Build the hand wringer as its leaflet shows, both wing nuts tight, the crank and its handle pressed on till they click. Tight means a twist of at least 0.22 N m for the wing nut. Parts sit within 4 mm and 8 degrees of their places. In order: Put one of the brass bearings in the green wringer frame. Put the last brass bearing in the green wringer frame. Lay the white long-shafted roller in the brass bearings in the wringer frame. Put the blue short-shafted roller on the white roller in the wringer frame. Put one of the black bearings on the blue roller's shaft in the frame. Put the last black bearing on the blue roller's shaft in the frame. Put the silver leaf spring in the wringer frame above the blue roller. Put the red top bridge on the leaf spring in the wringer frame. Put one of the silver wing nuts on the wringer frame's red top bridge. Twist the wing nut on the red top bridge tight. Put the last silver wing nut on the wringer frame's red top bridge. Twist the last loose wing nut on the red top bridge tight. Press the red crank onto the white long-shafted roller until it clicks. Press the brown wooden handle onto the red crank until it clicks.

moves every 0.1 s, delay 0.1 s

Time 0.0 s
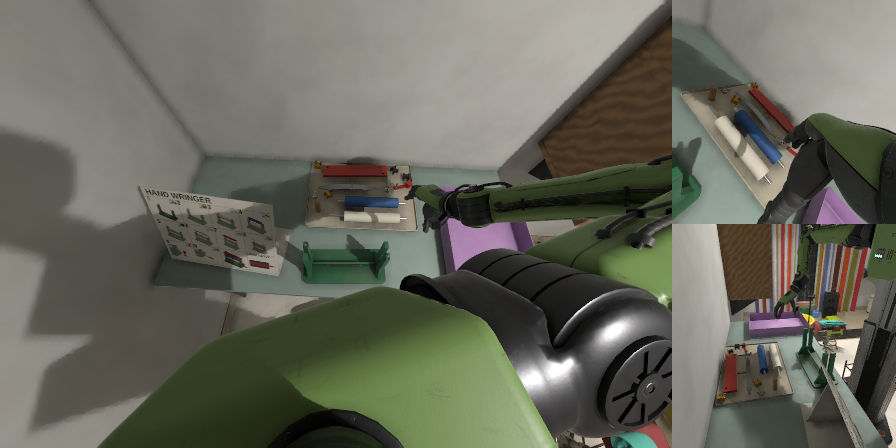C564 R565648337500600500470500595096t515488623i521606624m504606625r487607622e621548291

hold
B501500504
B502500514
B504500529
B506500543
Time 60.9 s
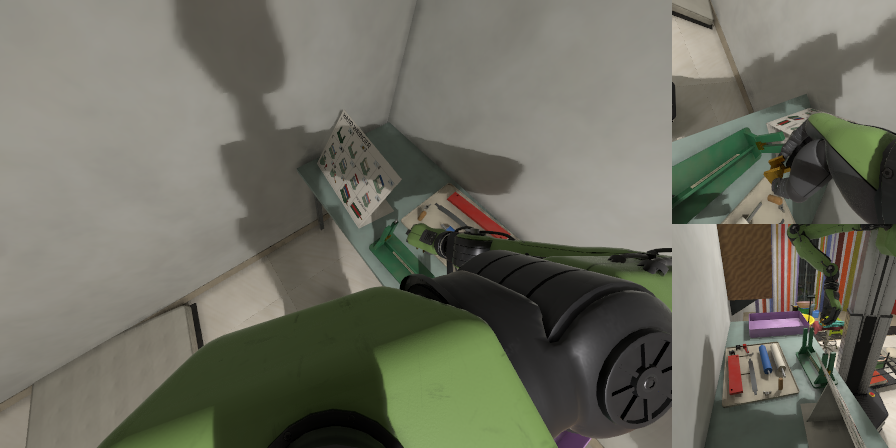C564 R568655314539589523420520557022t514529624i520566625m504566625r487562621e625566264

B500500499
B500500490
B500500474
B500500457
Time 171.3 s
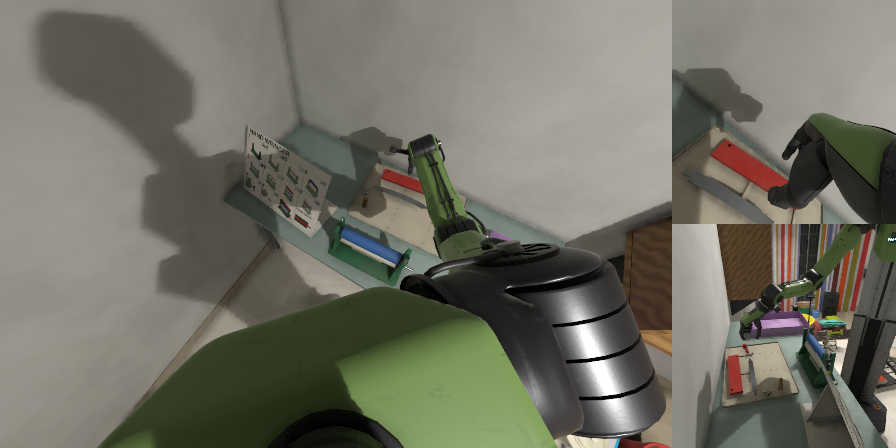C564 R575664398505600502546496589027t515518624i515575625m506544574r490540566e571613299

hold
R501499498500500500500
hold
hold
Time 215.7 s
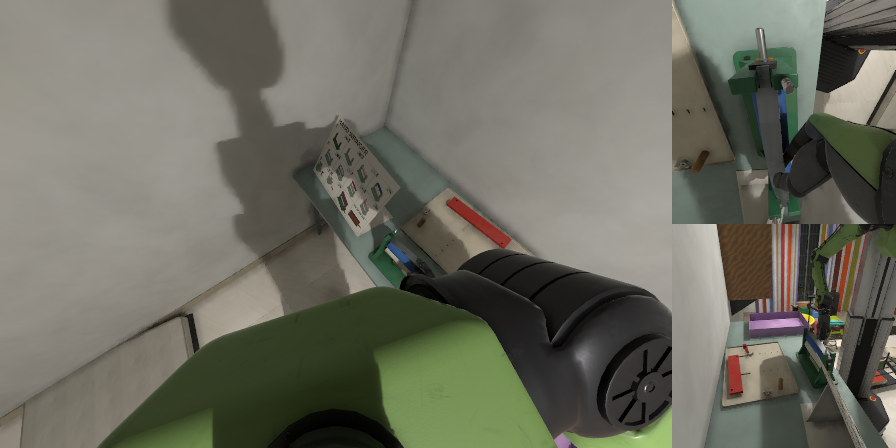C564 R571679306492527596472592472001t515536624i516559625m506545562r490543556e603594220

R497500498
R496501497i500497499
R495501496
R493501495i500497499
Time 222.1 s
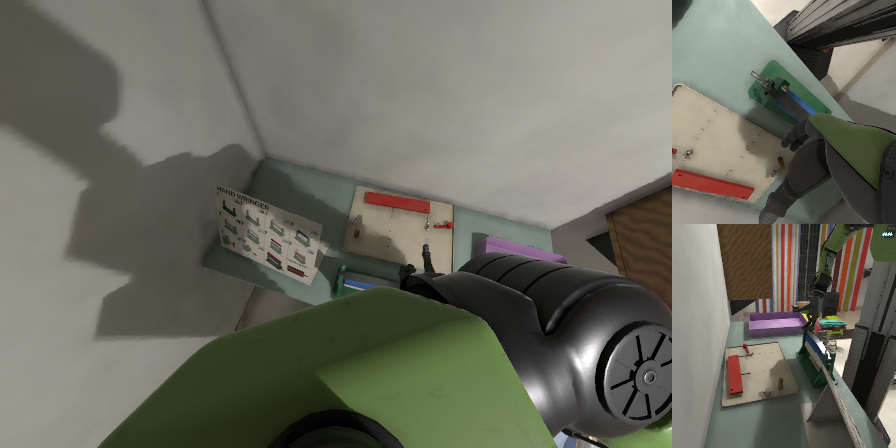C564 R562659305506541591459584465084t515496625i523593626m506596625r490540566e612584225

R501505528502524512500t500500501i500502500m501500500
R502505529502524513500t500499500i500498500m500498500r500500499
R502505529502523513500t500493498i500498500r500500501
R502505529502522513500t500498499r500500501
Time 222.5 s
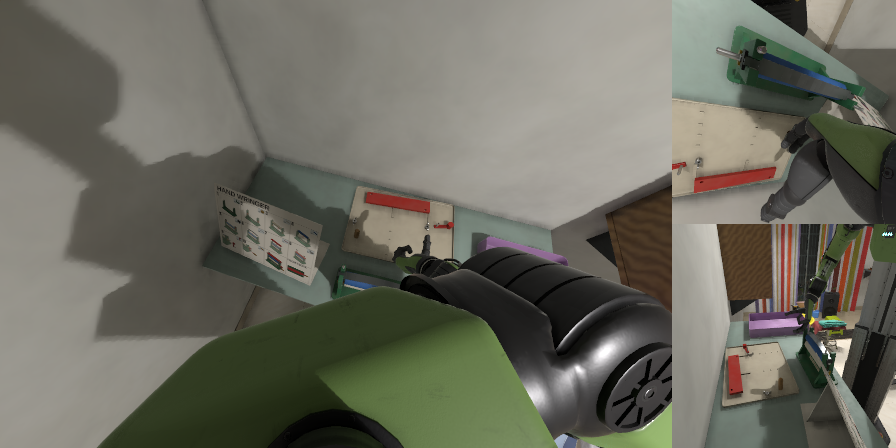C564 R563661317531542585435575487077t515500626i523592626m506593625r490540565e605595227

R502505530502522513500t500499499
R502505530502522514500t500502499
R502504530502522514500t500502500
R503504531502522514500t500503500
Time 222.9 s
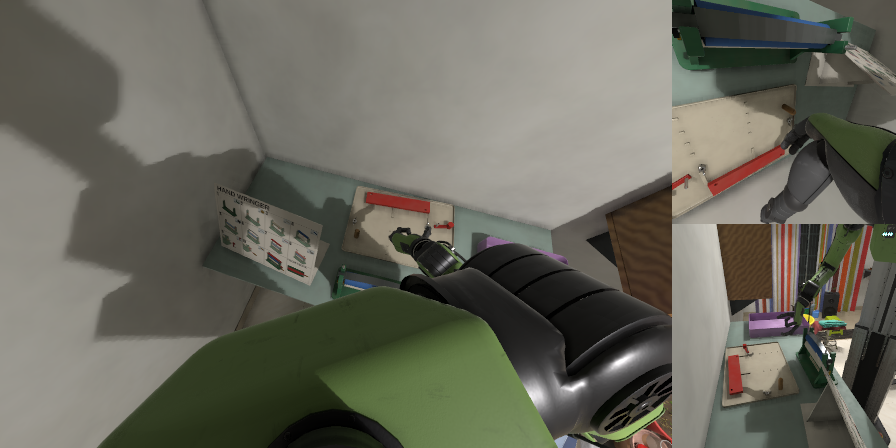C564 R565663330549548573421559514077t515499625i523591625m506591625r490540566e599605234

R503504531502522514500t500507501i500497500m500496500r500500499
R503504531502522514500t501515500i500492500m500492499r500500497
R503504531502522515500t500500499i501500500m500500499r500501500
R504504531502521514500i501504500m500504500r500500501
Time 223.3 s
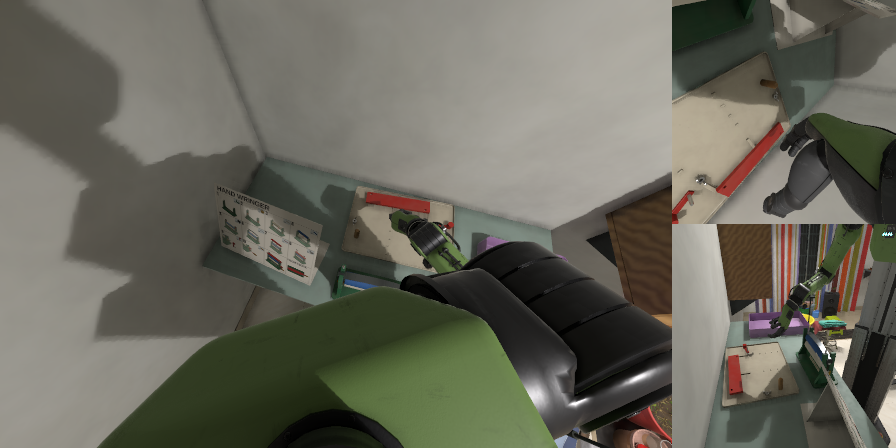C564 R567666343560558556420541543061t516510625i523586626m506586625r490540564e593613244

R505504531502521514500i500505500
R505503530502522515500t500497500
R504503530502522515500
R504504530502522514500
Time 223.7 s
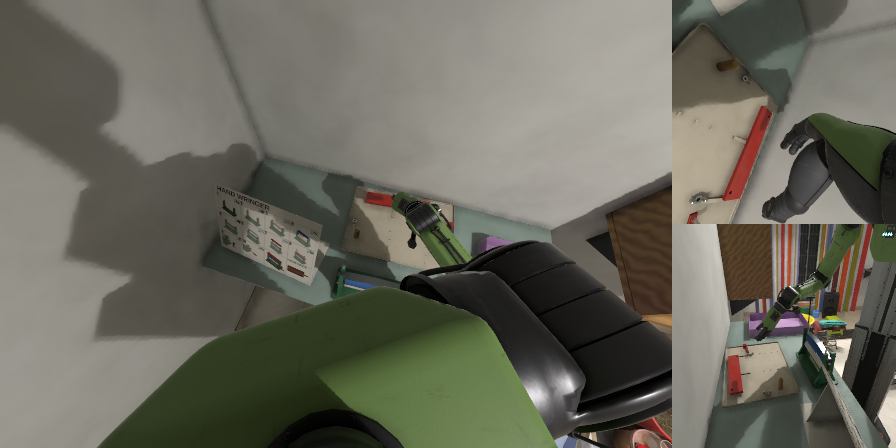C564 R569668356561571537432522570074t515502624i524591626m506591625r490540566e588618255

R505503529502522514500
R506503529502522514500
R506503529501522514500
R505503529501522514500
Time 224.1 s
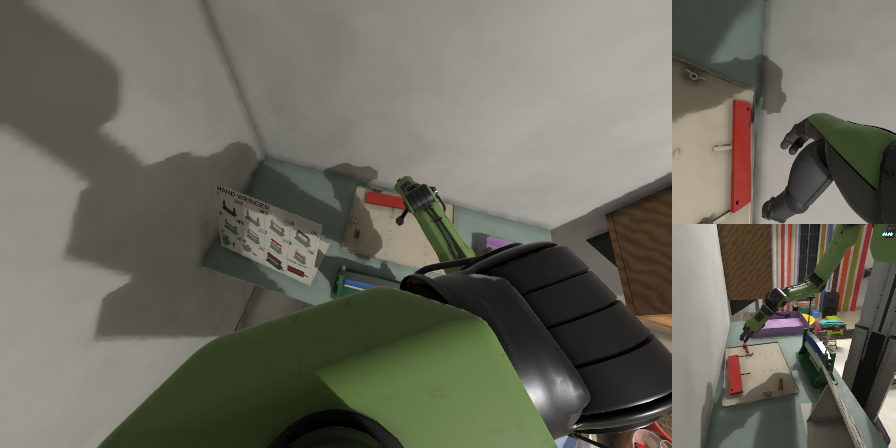C564 R571670368553583519456508589074t515502624i523591626m506591625r490540566e582621268

R505503528501522513500
R506503527501522513500
R507503527501523513500
R507503526500523513500
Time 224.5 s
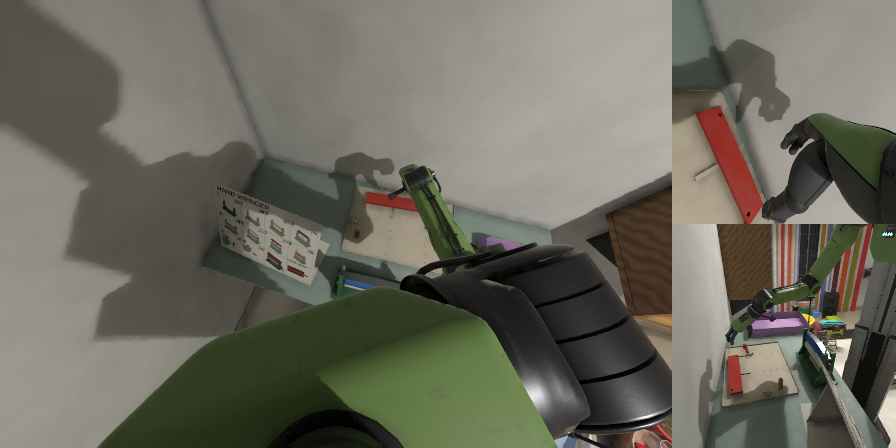C564 R573673380538592503488501599074t515502624i523591626m506591625r490540566e576620281

R506503525499522512500
R505503523499521511500
R504501514500513507500
R502500504500504502500
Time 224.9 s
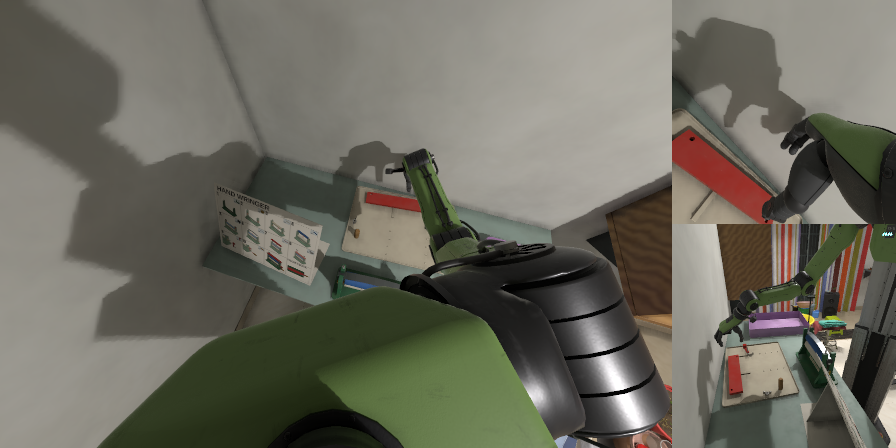C564 R574674390521598492520504598074t515502624i523591626m506591625r490540566e569616296

hold
hold
hold
hold
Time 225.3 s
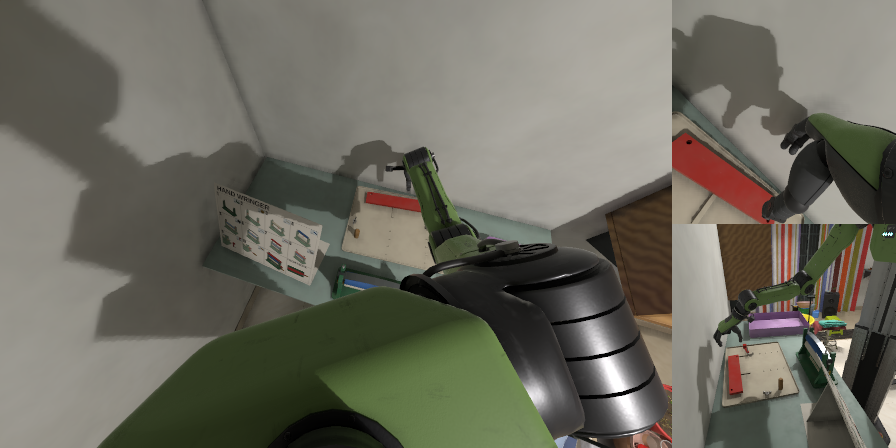C564 R574674390520598492522504598074t515502624i523591626m506591625r490540566e569616298

R501499501
hold
hold
hold
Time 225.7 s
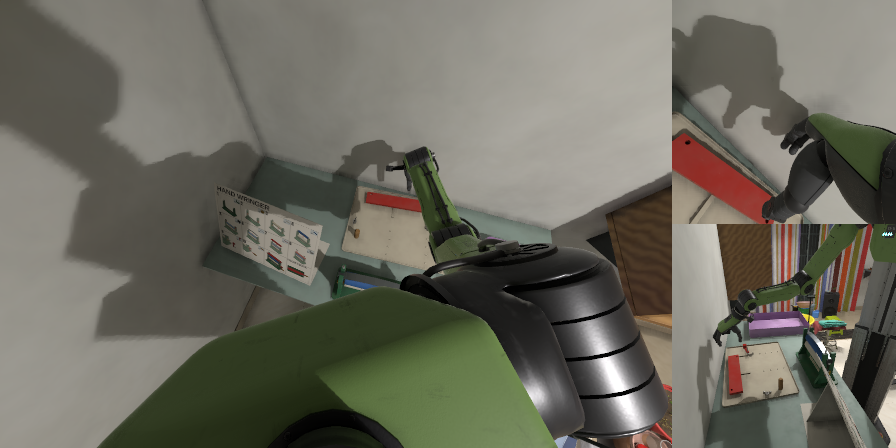C564 R575674390520598492522504598074t515502624i523591626m506591625r490540566e569616298

hold
R500502500
R500508500e500508500
R500515500e500516500
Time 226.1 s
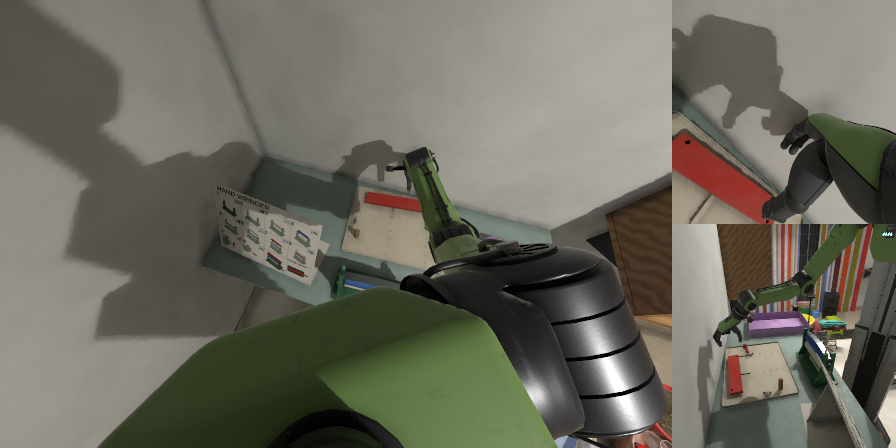C564 R575675390520598492521503598074t515502624i523591626m506591625r490540566e569615298

R500522500e500520500
R500525500e499520501
R499524500e499520500
R499519500e500520500
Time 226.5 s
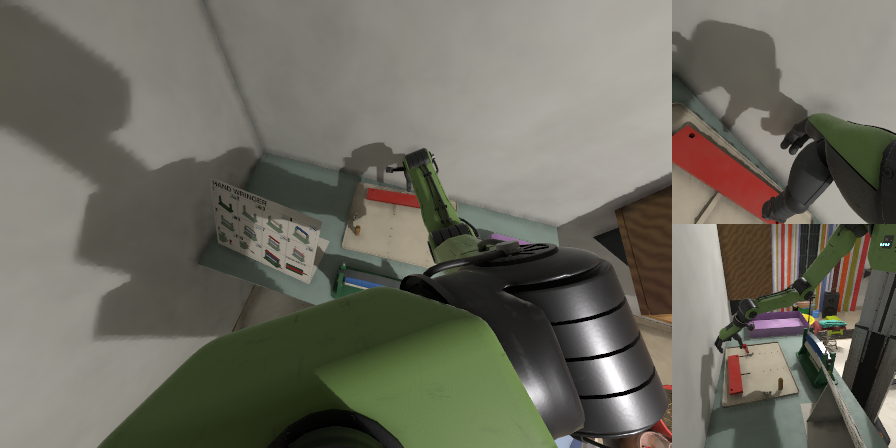C564 R575676390520598492521504598074t515502624i523591626m506591625r490540566e568615298

R499518500e500520500
R500520500e500520500
R500520500e500520500
R500518500e501520500
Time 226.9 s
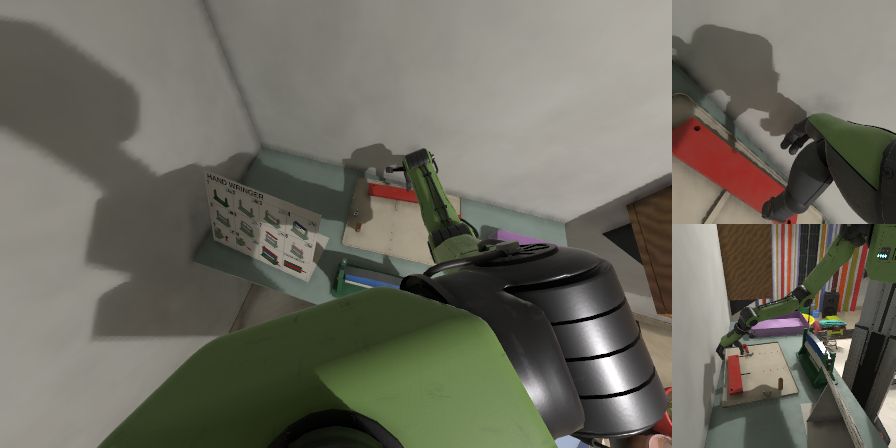C564 R575676390520598492521504598074t515502624i523591626m506591625r490540566e568615298

R500513500e502520499
R500506500e501512499
hold
hold
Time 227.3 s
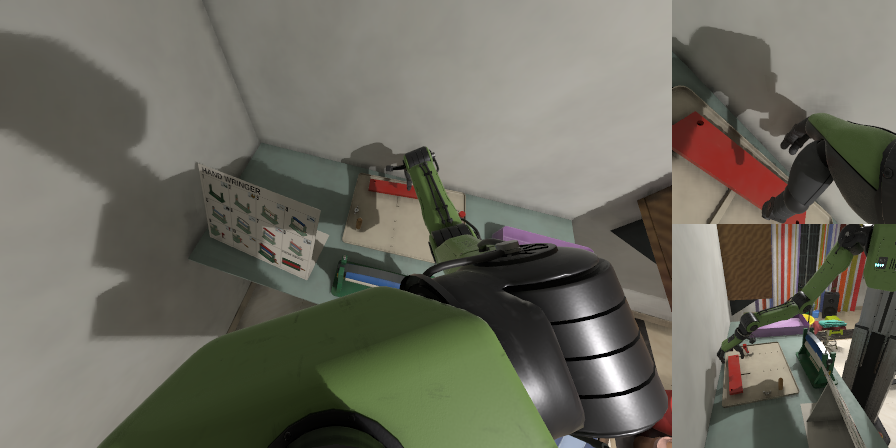C564 R575674390520598492521504598074t515502624i523591626m506591625r490540566e569616297

hold
hold
R499510500500500501500t500503500m500499500
R498520500t500509500i500497500m500496500r500500499
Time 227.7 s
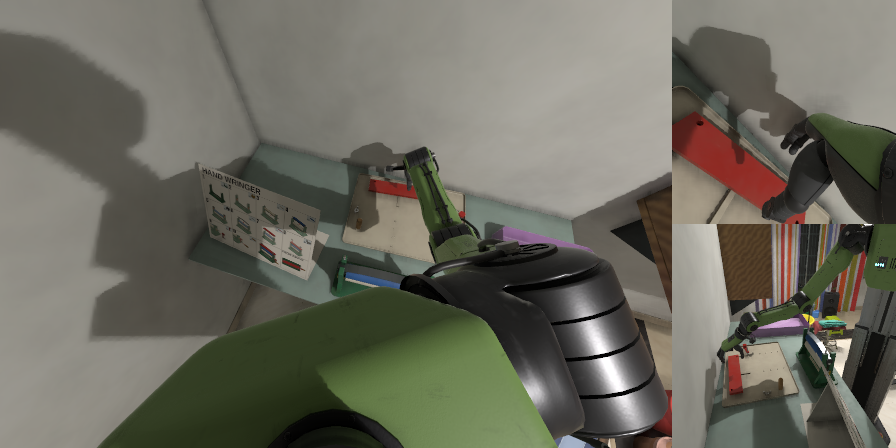C564 R575675390520598492521503598074t515502624i523591626m506591625r490540566e569616298

R498522501499499502500t500504500i500499500m500498500r500501500
R498520501t500499500i500499500
R499519500500499501500m500501500r500500501
R499517500500499501500
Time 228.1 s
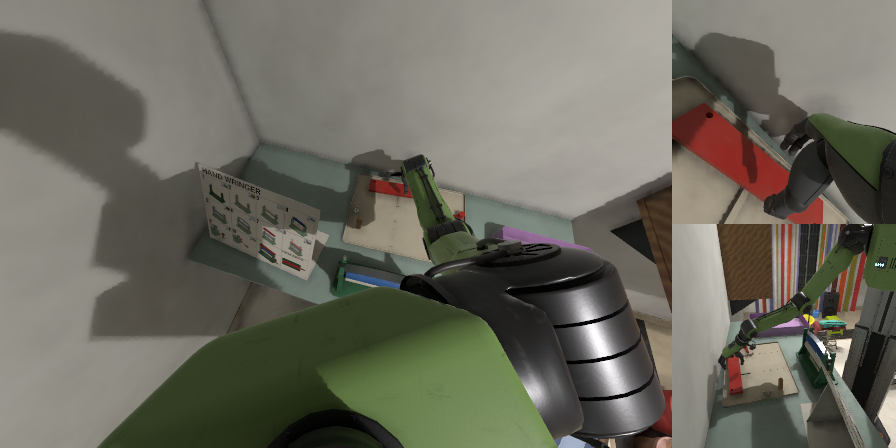C564 R574684390518598491520505598068t515506624i523589626m506589625r490541566e566615300

R499515500500500501500
R499513500500500501500
R499511500
R499509500500500501500
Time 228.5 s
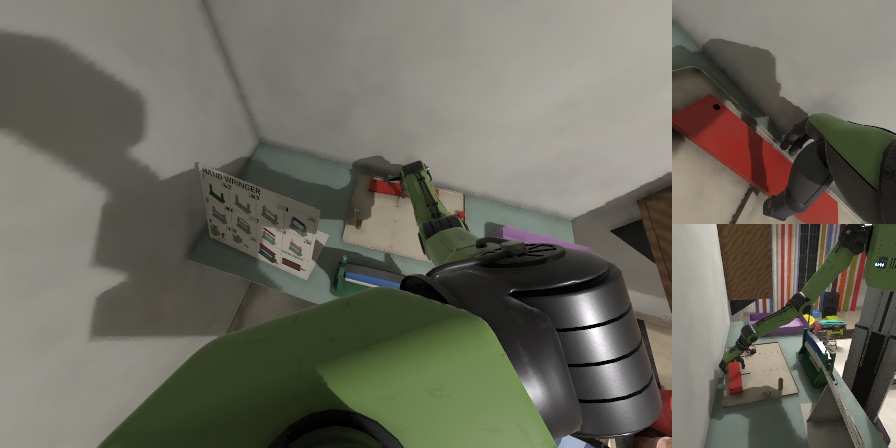C564 R574691391516598491519506598069t515505624i523589626m506589625r490540567e563615302

R500507500
R500504500
R500502500
hold
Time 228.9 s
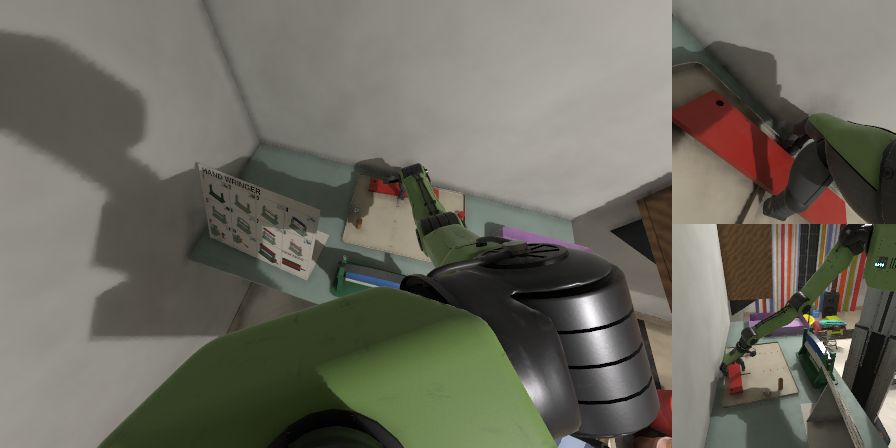C564 R573693391515598491519506598069t515505624i523589626m506589625r490540567e562614304

hold
hold
hold
hold
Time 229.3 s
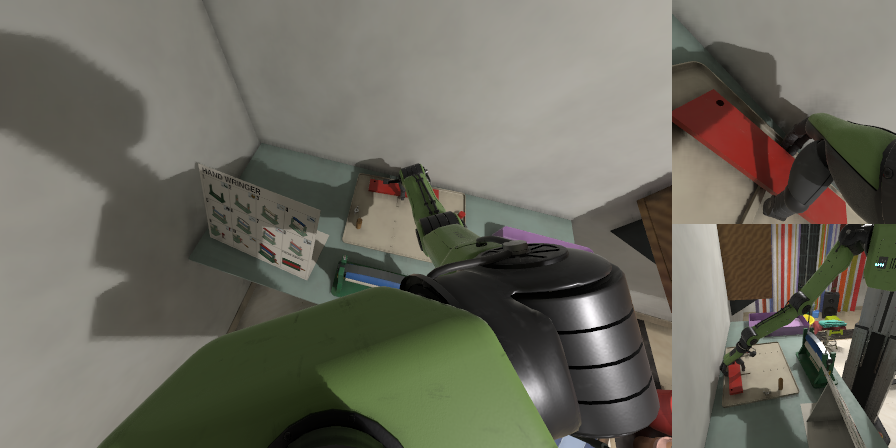C564 R573694391515598491519506598069t515505624i523589626m506589625r490540567e562614304

R500500499
hold
hold
hold
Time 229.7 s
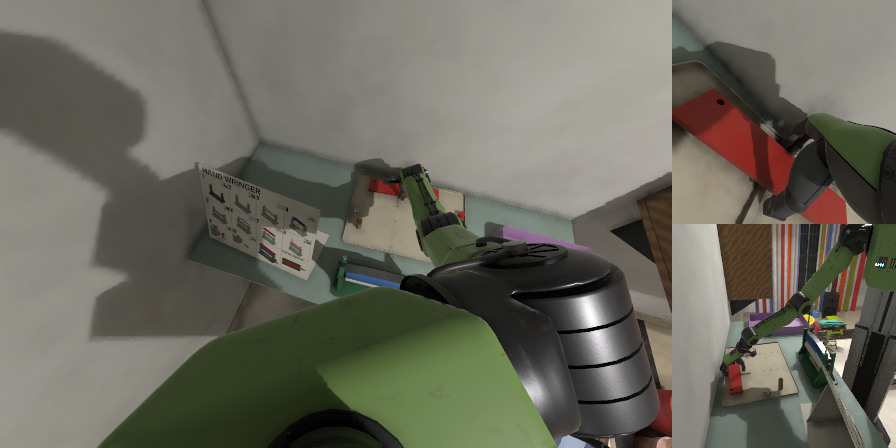C564 R573694390515598491519506598069t515505624i523589626m506589625r490540567e562614304

Rt500505500i500496500m500495500
hold
Rt500505500i500496500m500495500
Rt500504500i500496500m500495500
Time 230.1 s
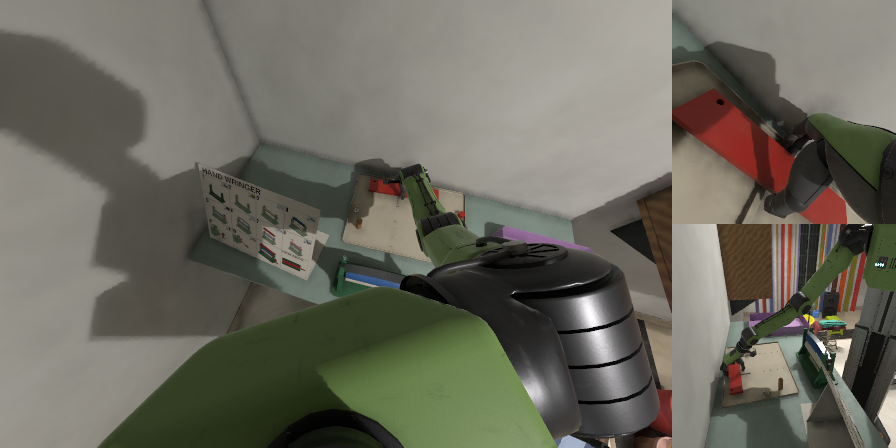C564 R573694390515598491519506598062t515509624i523586626m506585625r490540567e562614304

Rt500504500i500496500m501500500
Rt500504500i500496500m500501500
Rt500504500i500501500m500501500
Rt500506500i500497500m500496500r500500499
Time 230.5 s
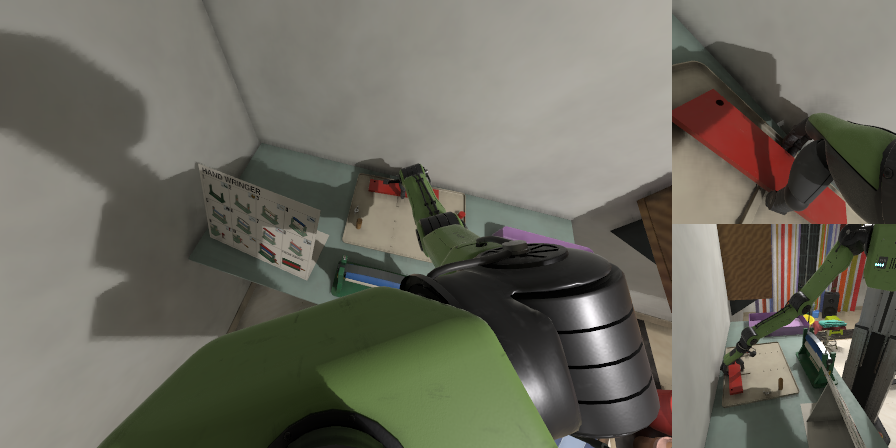C564 R573694391515598491519506598057t515512624i524583626m506585625r490540567e562614304

Rt501520497i499489499m500489498r500500497
Rt502532492i499481497m499482496
Rt503535490i499480497m499481495r500500497
Rt503537489i499479496m499480495r500500497
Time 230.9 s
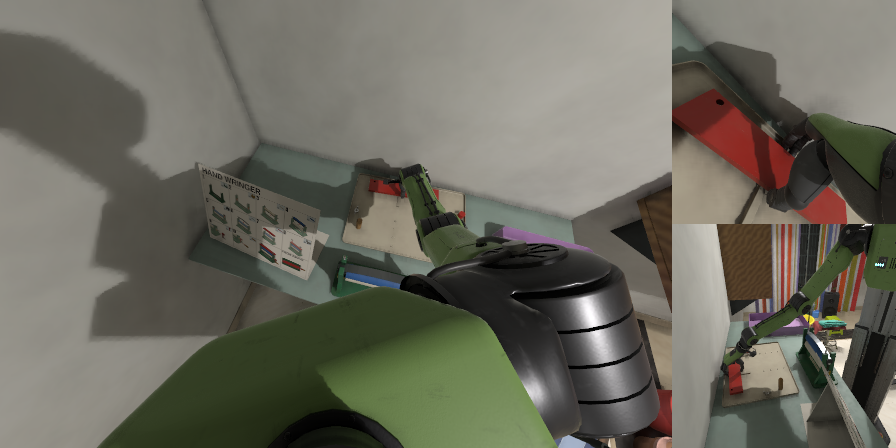C564 R573694390515598491519506598052t515515624i524582625m506582625r490540564e562614304

Rr500500497
Rr500500497
Ri498479497r500501497
R500497500
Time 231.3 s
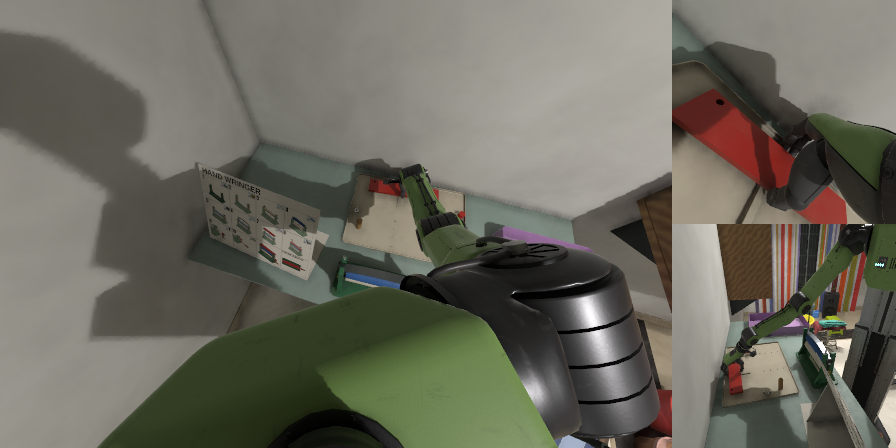C564 R573694390515598491519506598052t515515624i524582625m506582625r490540560e562614304

R500492500r500501497e501494499
R500483500e500485499
R499474501e501480499
R499469500r500501499e503481496
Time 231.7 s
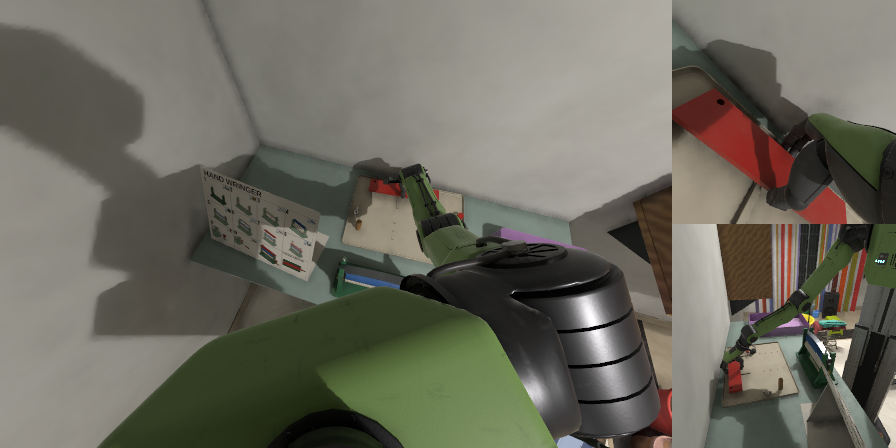C564 R573693390515598491520506598052t515515624i523582625m506582625r490542557e562615303

R499473500e502481497
R500477500e501480499
R500478500e500480500
R499477500e500480499
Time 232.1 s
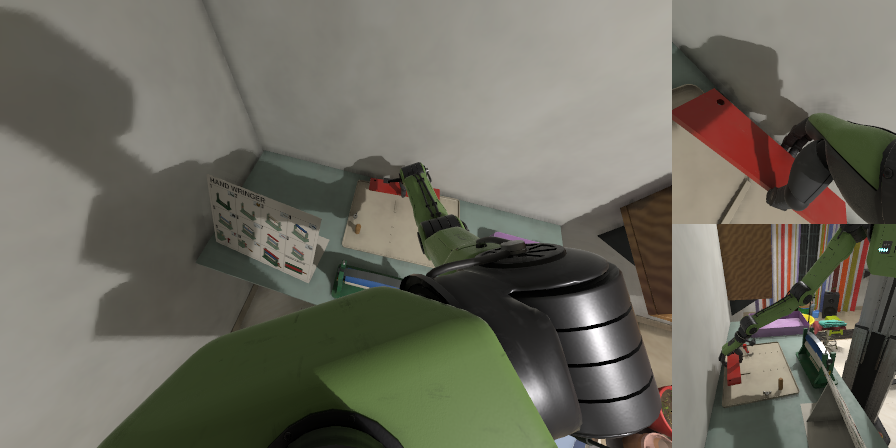C564 R573692390516598491520506598052t515515624i523582625m506582625r490543556e563616302

R499478500e500480500
R499480500e499480501
R499485500e498479503
R500492499e498486503
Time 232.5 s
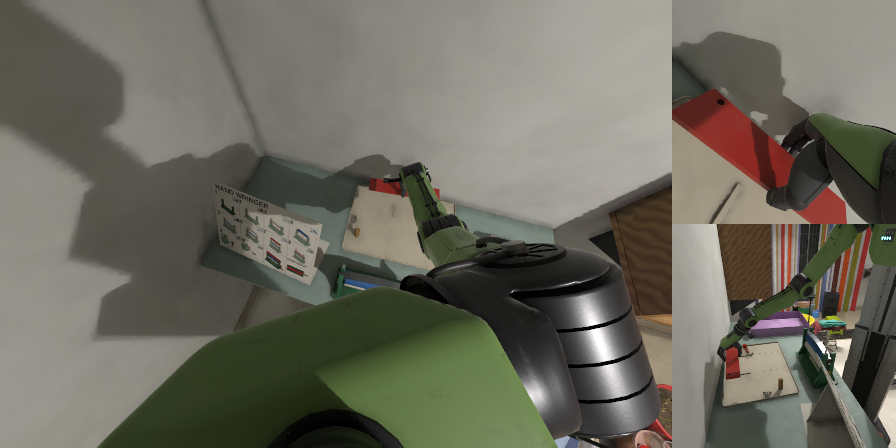C564 R573692390516598491520506598052t515515624i523582625m506582625r490543556e563615303

Re499495501
R499498500
hold
hold
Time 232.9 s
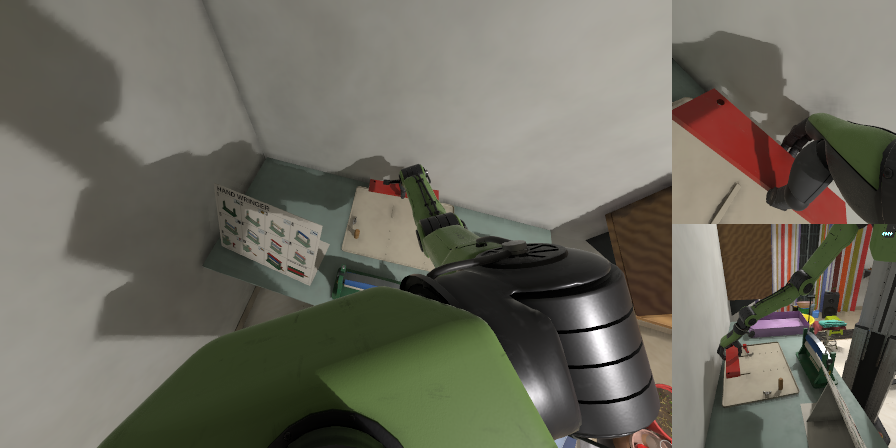C564 R573694390515598491520506598052t515515624i523582625m506582625r490543556e562614303

R502494487503501500500
R505490474506503500500
R507488461505505502500
R506485455504507503500
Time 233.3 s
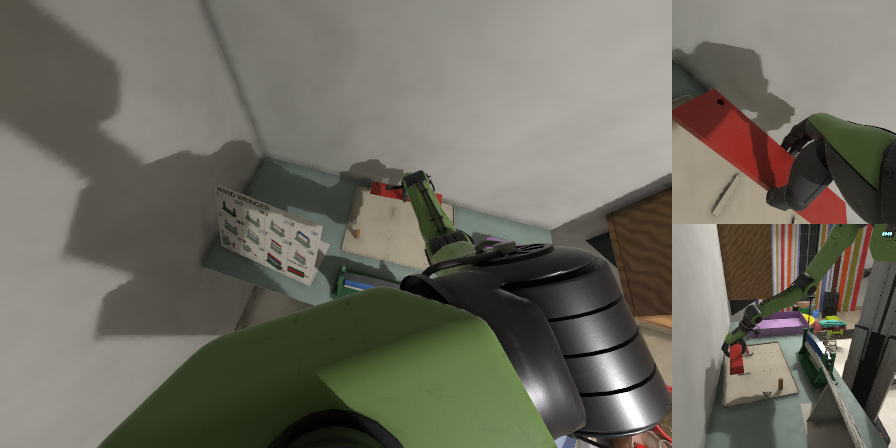C564 R575691383514599495522501597052t515515624i523582625m506582625r490543556e567618294

R506484452502509503500
R506484453500511503500
R505485453499512503500
R505486452499512503500
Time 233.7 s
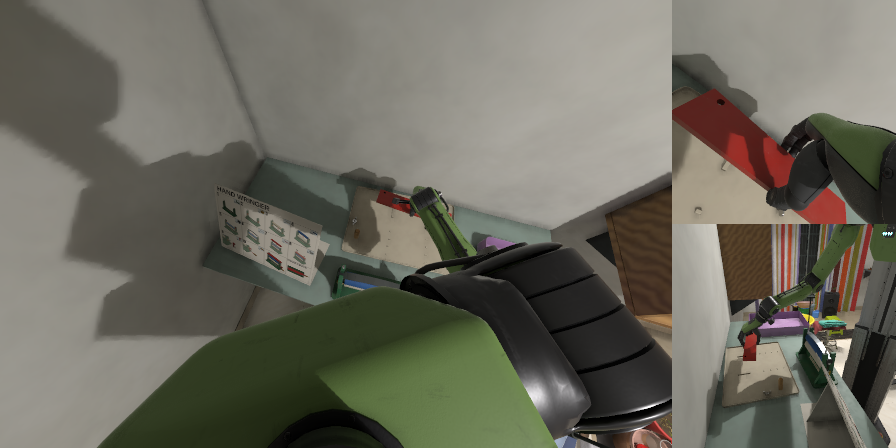C564 R578685362509599496537500593052t515515624i523582625m506582625r490543556e581620273

R506486452498512502500t501537489m500481495r500501500
R506485451498513502500
R506485452498514501500
R506486452497514500500
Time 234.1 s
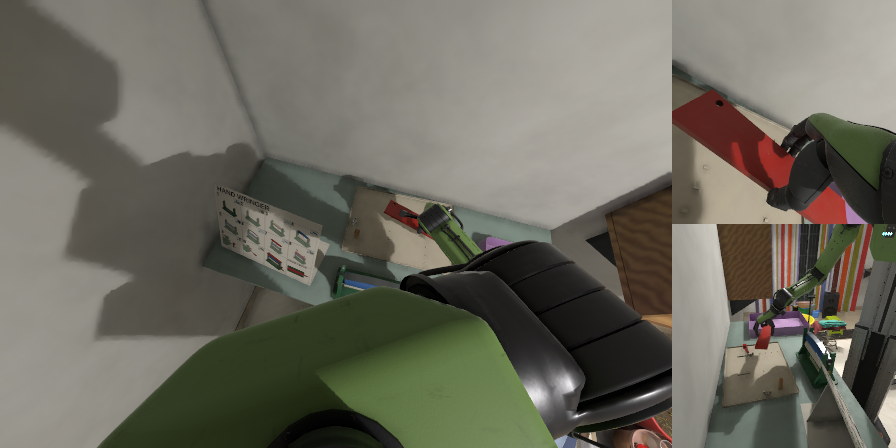C564 R582679341505600493553504584052t514515624i524582625m506582625r490543556e593614257

R505487452497514500500
R506487451497515499500
R506486451497515498500
R506486452497516498500
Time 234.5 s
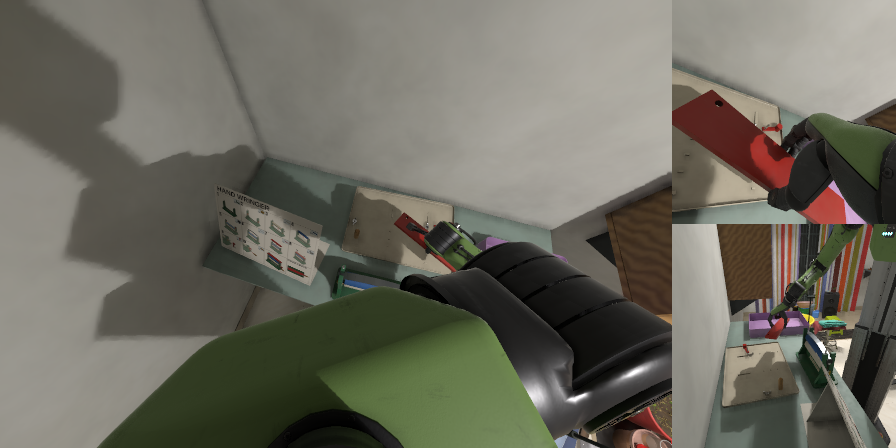C564 R585673319503599488571507571052t514515624i524582625m506582625r490544556e603605247

R506487452497517498500t504537489
R506487453497516497500
R505488459497515497500
R503490467498513497500
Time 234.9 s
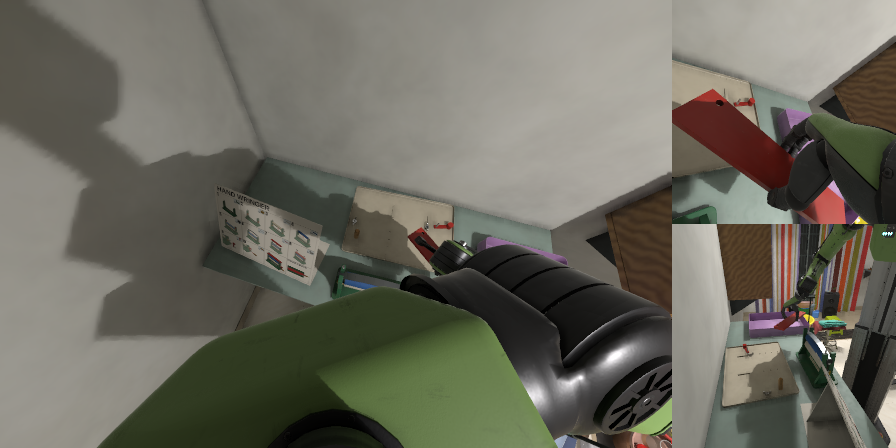C564 R588667299503599484585506552052t514515624i524582625m506582625r490544556e610595239

R501495481
R500498494499502499500
hold
hold
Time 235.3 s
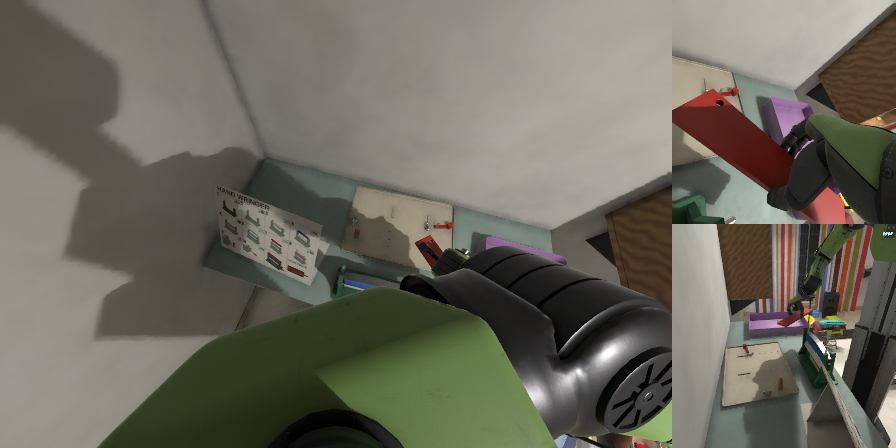C564 R589666292503598483590505543052t514515624i524582625m506582625r490544556e611592236

hold
hold
R498499499
hold
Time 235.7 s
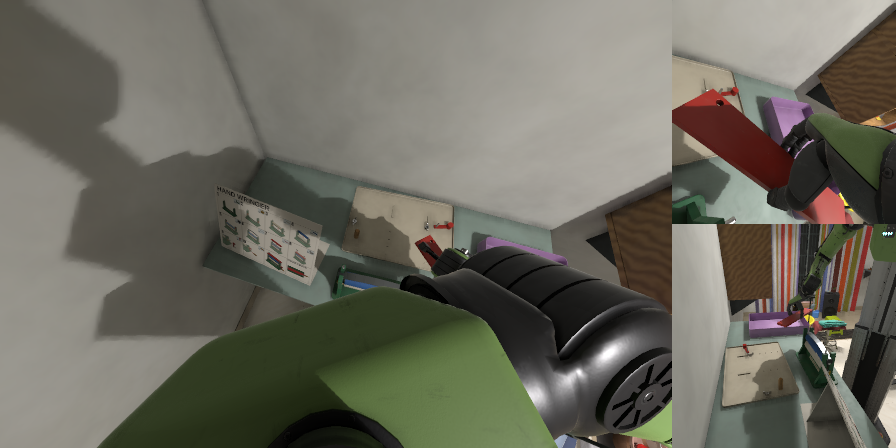C564 R589666292503598482590505543052t514515624i524582625m506582625r490544556e611593236

R499499500500500500500
hold
Rt505537489
hold
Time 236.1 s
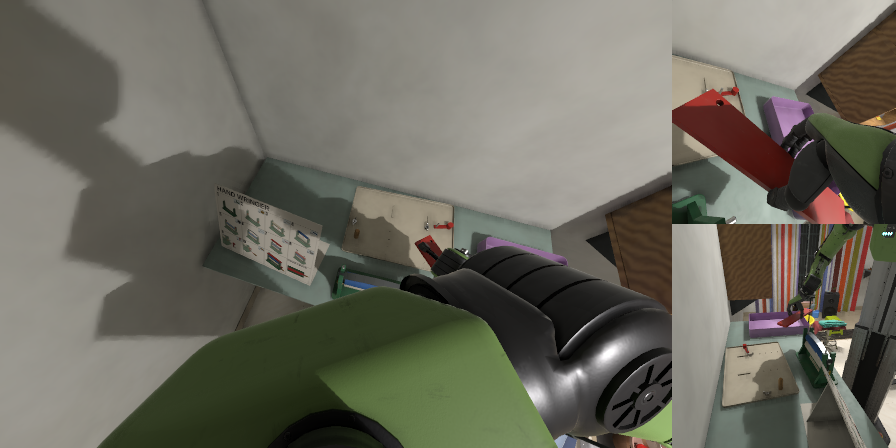C564 R589666292503598482590505543052t515515624i524582625m506582625r490544556e611593236

B498500503
B493500512
B486500525
R498498498 B479499539
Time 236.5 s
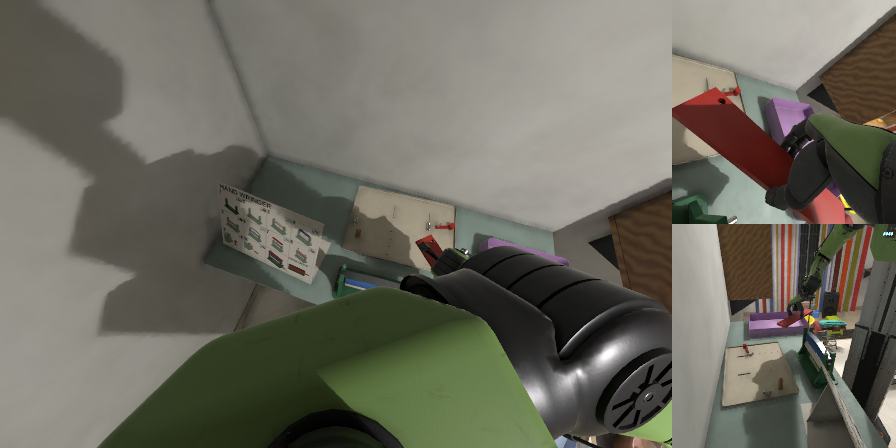C564 R589666292503598482590505543052t517515625i524582625m506582625r490544556e611593235

B473499550
R499498499 B468498558
Rt501537489 B463498566
R499499500 B460497571
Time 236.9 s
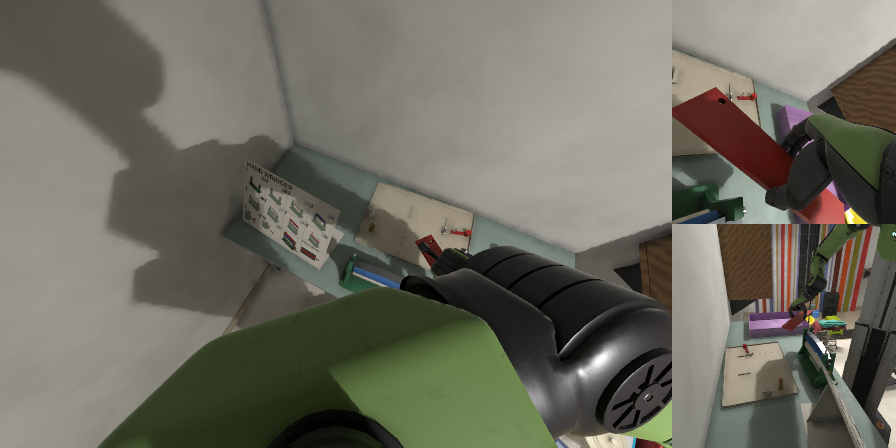C564 R589666292503598482590505543052t517515625i524582625m506582625r490544556e610593235

B459497573
B459497573
B460497570
B463498566
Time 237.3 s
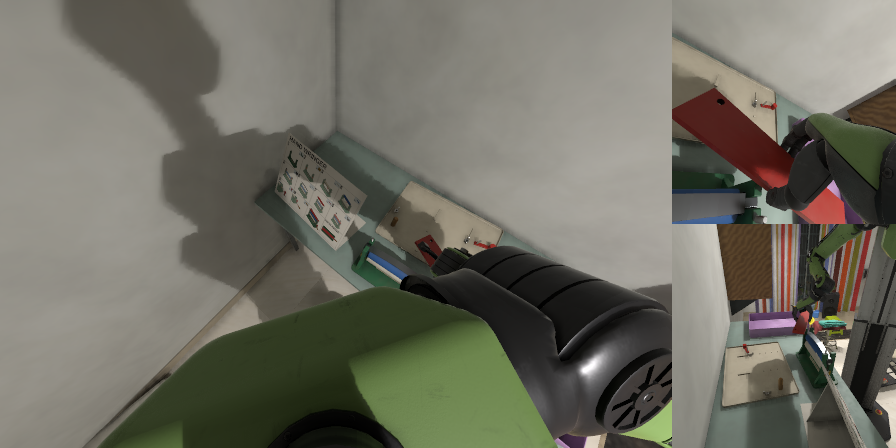C564 R589666292503598482590505543052t516515624i524582625m506582625r490544556e610593235

B467498559
B472498551
B478499540
B485499526
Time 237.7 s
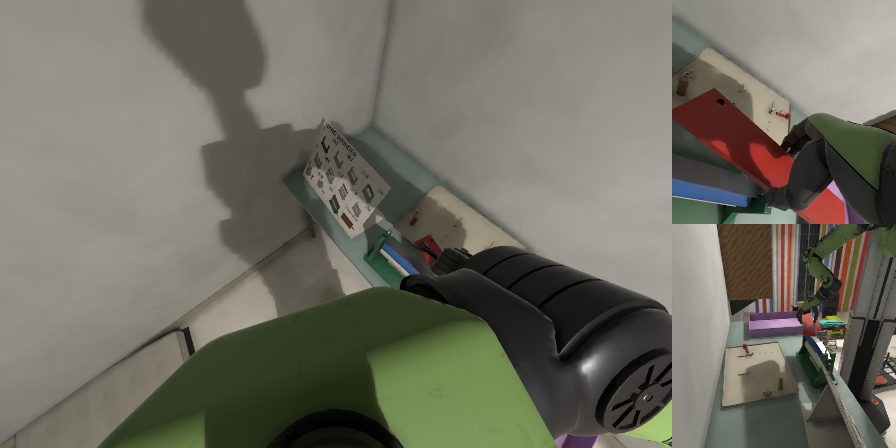C564 R589666292503598482590505543052t516515624i524582625m506582625r490544556e610593236

R499499500 B492499514
B498499509
R499499500 B500499519
B500499538
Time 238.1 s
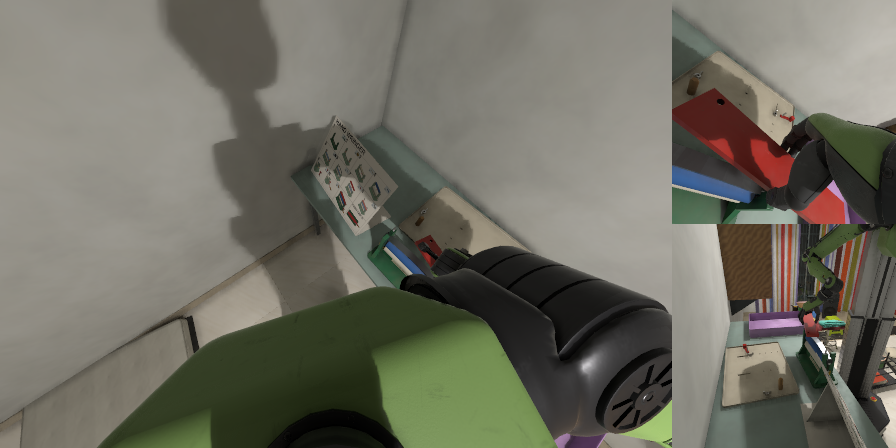C564 R589666292503598482590505543052t516515624i524582625m506582625r490544556e610593236

R498498501 B500499553
R498498501 B501499559
B500499557
B500499548
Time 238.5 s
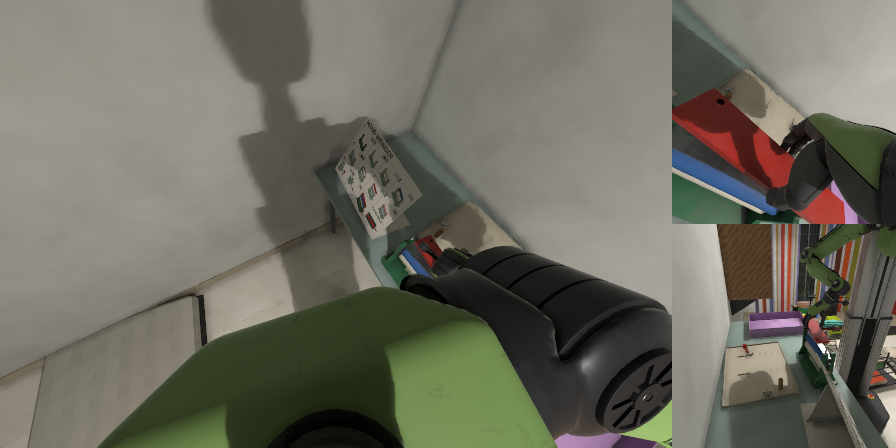C564 R589666292503598482590505543052t516515624i524582625m506582625r490544556e611593234

B500499532
B500499514
R500499498
hold
